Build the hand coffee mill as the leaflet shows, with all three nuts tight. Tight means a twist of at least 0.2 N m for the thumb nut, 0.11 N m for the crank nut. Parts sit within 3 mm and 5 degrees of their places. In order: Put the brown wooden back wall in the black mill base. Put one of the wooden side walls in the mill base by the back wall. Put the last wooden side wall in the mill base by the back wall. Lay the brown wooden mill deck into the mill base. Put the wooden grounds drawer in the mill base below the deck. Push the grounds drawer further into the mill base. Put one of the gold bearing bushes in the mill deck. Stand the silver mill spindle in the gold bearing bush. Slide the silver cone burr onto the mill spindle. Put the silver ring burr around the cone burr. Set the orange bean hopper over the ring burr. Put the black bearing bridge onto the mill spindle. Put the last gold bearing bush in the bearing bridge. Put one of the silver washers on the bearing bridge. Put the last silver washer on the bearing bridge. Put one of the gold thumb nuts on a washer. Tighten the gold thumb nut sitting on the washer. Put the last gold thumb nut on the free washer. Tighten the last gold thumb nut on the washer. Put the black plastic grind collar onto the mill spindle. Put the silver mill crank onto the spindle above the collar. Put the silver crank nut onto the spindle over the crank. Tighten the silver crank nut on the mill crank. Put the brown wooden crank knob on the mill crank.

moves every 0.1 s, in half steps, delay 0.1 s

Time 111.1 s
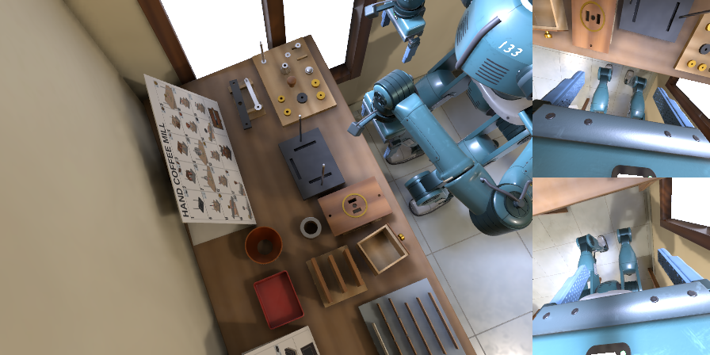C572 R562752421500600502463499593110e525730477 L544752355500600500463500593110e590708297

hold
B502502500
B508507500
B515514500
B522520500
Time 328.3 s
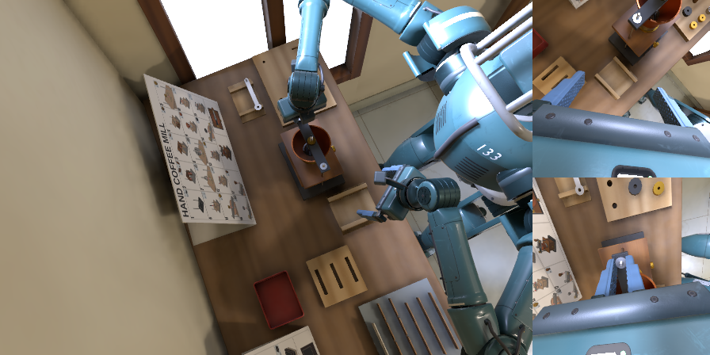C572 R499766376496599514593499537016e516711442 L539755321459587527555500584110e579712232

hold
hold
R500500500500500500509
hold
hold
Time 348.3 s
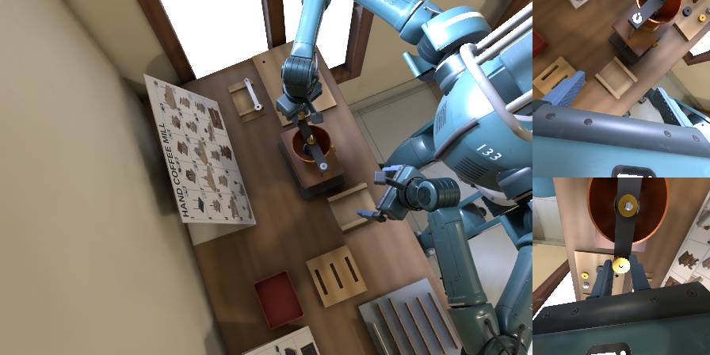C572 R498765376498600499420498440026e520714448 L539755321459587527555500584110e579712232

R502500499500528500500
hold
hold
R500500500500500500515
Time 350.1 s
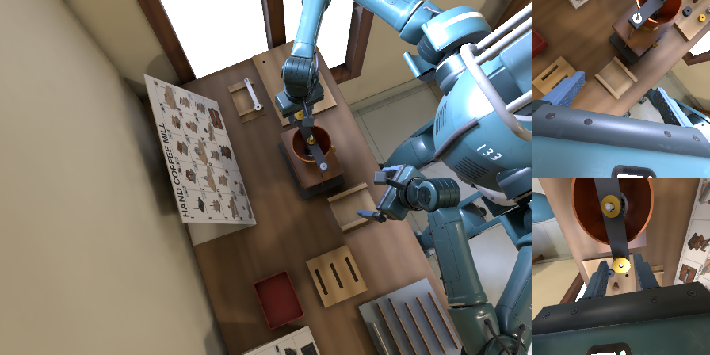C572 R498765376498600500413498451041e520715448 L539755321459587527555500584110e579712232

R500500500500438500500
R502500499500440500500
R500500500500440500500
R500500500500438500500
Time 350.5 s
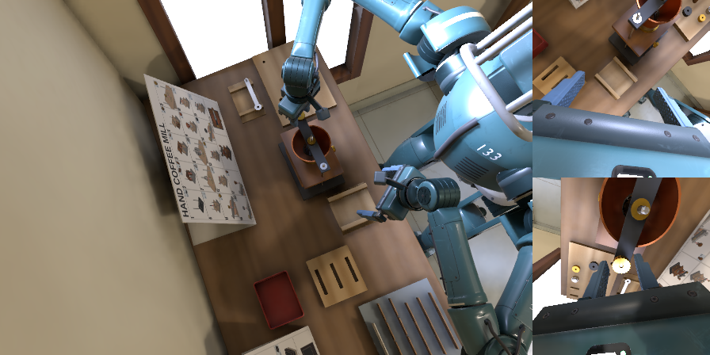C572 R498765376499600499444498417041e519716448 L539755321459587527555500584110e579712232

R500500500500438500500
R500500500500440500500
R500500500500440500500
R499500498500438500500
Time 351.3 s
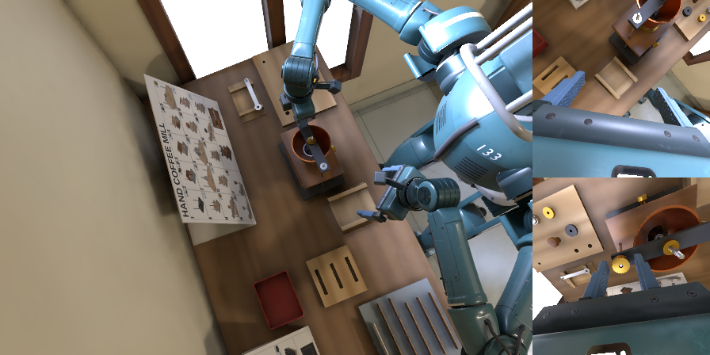C572 R498765376500600498533498406041e519717448 L539755321459587527555500584110e579712232

R500500500500438500500
R500500500500440500500
R500500500500440500500
R500500500500438500500
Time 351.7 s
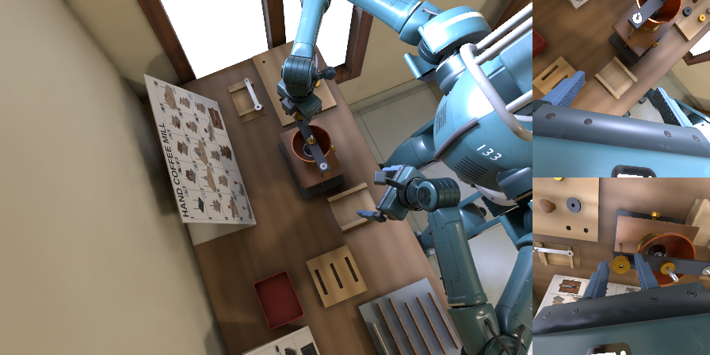C572 R498765376501600498572498431041e519718448 L539755321459587527555500584110e579712232

R500500500501438502500
R500500500501438502500
R500500500500440500500
R500500500499440498500
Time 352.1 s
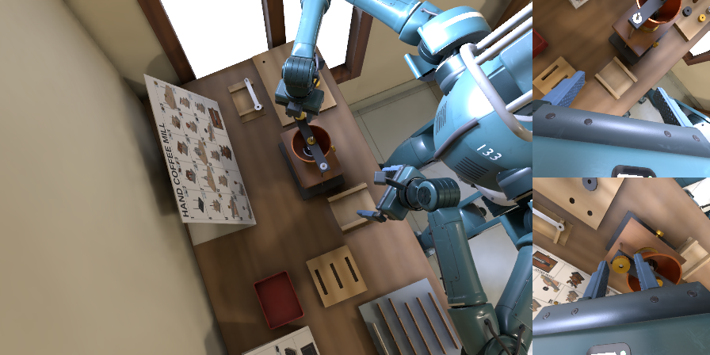C572 R499765376501600499596499471041e519719448 L539755321459587527555500584110e579712232

R500500500500440500500
R500500500500438500500
R500500500500438500500
R500500500500454500500
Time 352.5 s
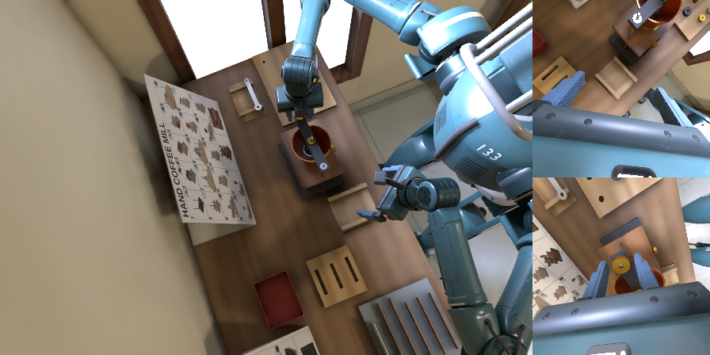C572 R499765376502600499599498517041e519720448 L539755321459587527555500584110e579712232

R500500500500478500500
hold
hold
R502500499500500500500
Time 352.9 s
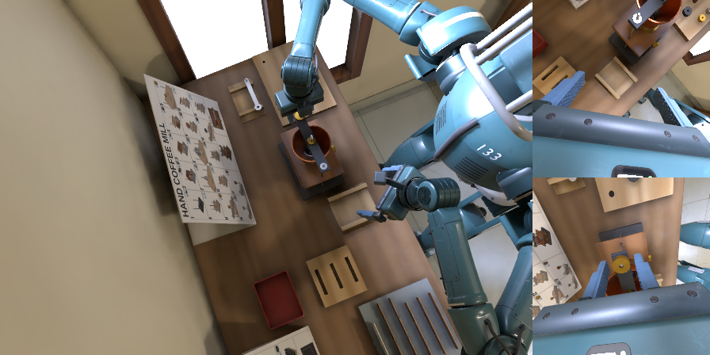C572 R499765376502600500593498537041e519720448 L539755321459587527555500584110e579712232

hold
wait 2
R500500500500500500497
hold
R500500500500500500497
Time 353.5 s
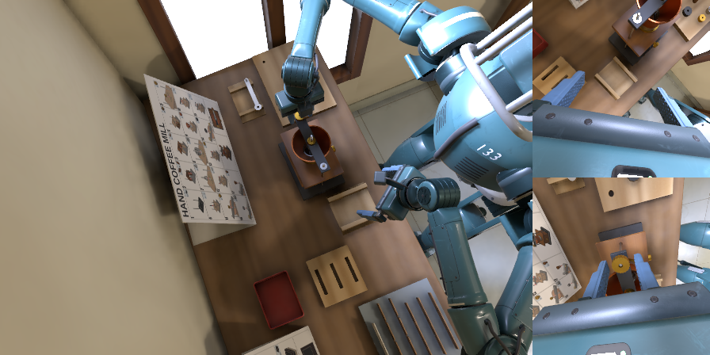C572 R499765376502600500593498537038e519720448 L539755321459587527555500584110e579712232

hold
R500500500500500500497
hold
R500500500500500500497
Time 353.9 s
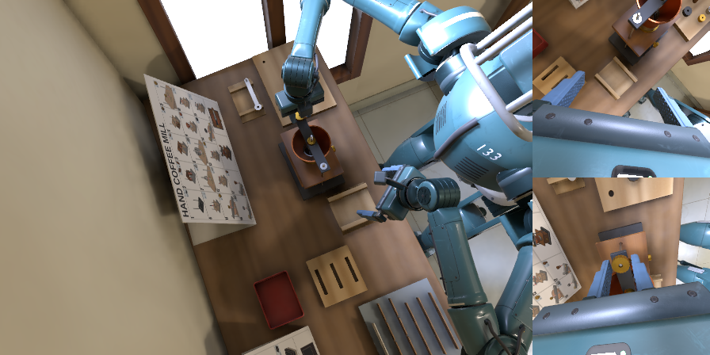C572 R499765376502600500593498537032e519720448 L539755321459587527555500584110e579712232

hold
R500500500500500500497
hold
R501500502500500500497
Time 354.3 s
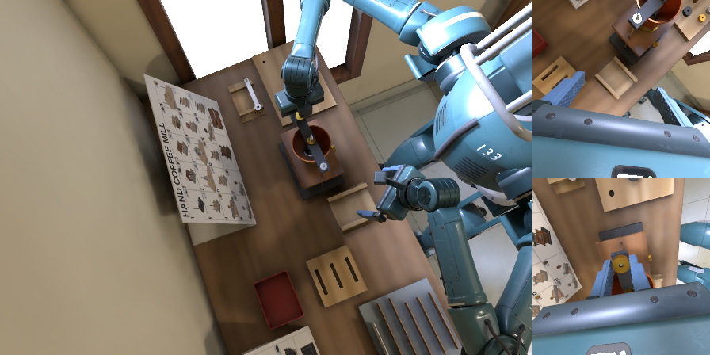C572 R499765376502600500593498537027e519720448 L539756321459587527555500584110e579712232

hold
R501500502500500500497
hold
R500500500
hold
R500500500500500500497
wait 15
R500500500500518500500
R500500500500550500500
R500500500500572500500
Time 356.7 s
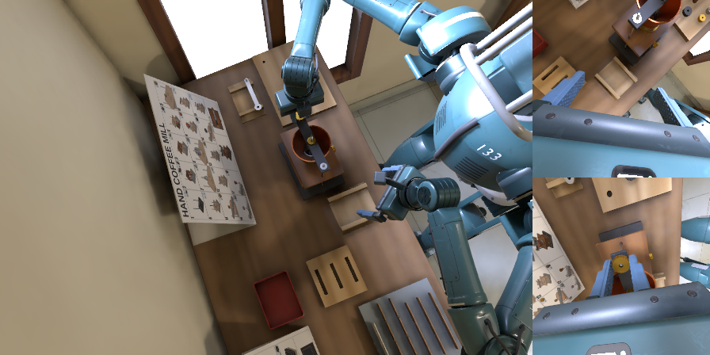C572 R499765376502600499596499527026e519720448 L539755321459587527555500584110e579712232

R500500500500578500500
R500500500500580500500
R500500500500580500500
R500500500500578500500
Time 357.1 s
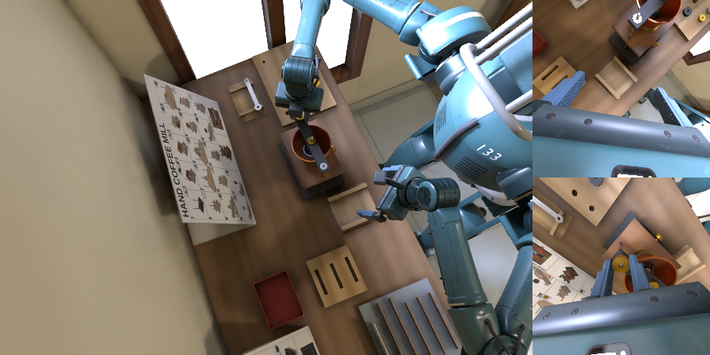C572 R498765376501600498595499469026e519721448 L539755321459587527555500584110e579712232

R500500500500578500500
R500500500500580500500
R500500500500580500500
R501500502499578498500
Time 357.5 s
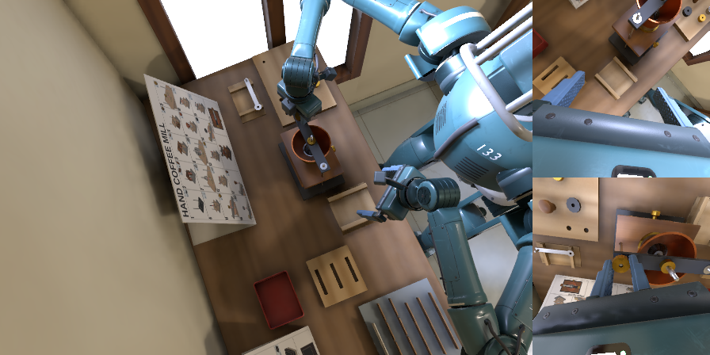C572 R498765376500600498561499421026e519721448 L539755321459587527555500584110e579712232

R501500502499578498500
R501500502500580500500
R500500500500580500500
R500500500500580500500
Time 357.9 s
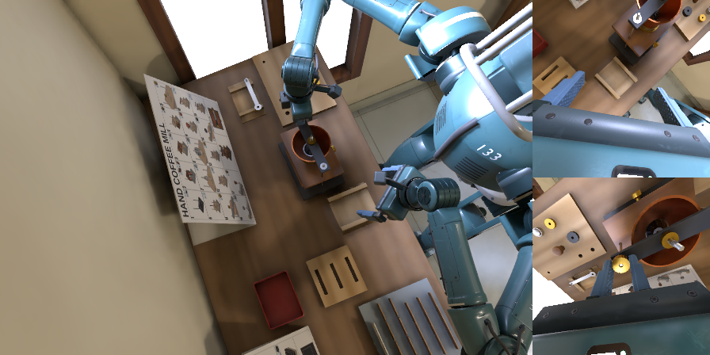C572 R498765376499600498506498400026e519721448 L539756321459587527555500584110e579712232

R500500500500578500500
R500500500500578500500
R500500500500580500500
R500500500500580500500
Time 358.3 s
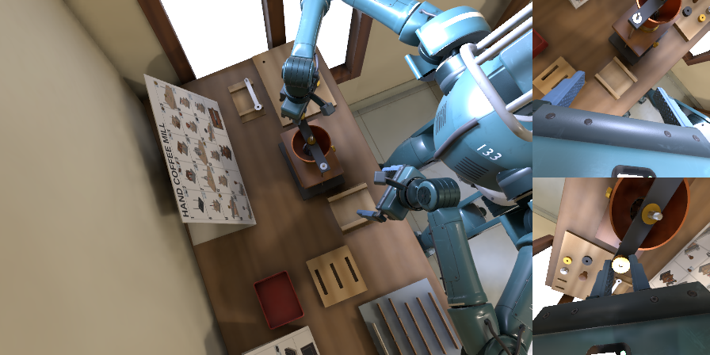C572 R498765376498600499449498414026e519721448 L539755321459587527555500584110e579712232

R500500500499580498500
R500500500499580498500
R500500500500560500500
R500500500500530500500
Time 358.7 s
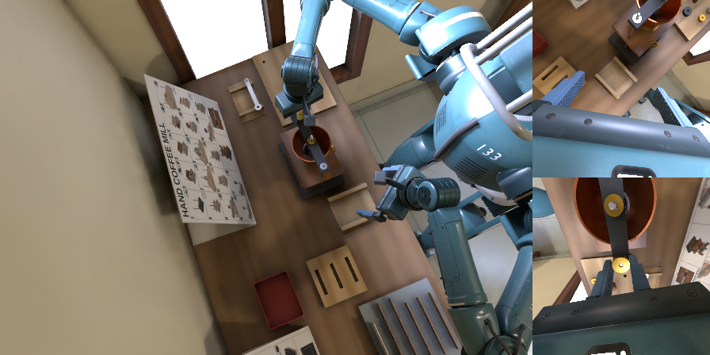C572 R498765376498600500410498456026e519722448 L539755321459587527555500584110e579712232

hold
hold
R500500500500500500515
hold
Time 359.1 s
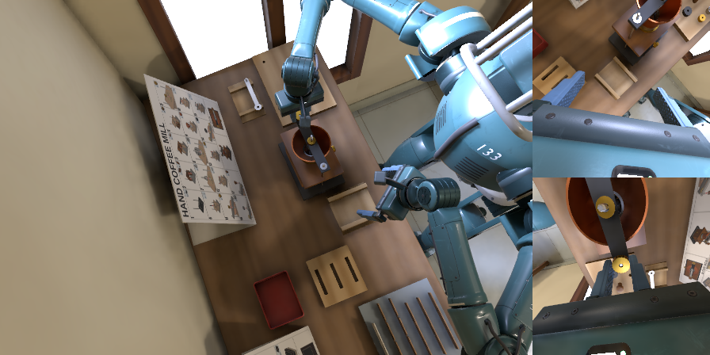C572 R498765376498600500407498463026e519722448 L539755321459587527555500584110e579712232

hold
hold
hold
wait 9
R500500500500486500500
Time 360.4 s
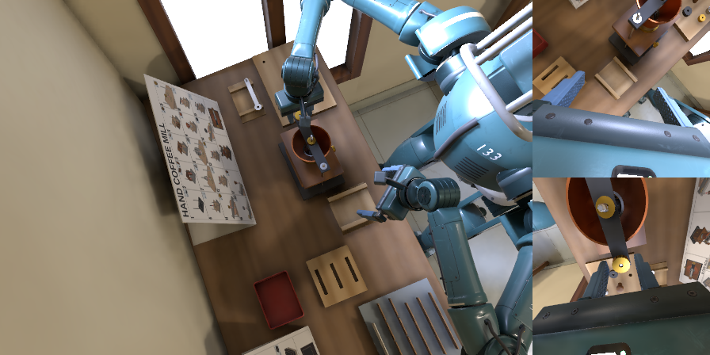C572 R498765376498600500407498463041e519722448 L539755321459587527555500584110e579712232

R500500500500462500500
R500500500500444500500
R500500500500438500500
R501500497500438500500
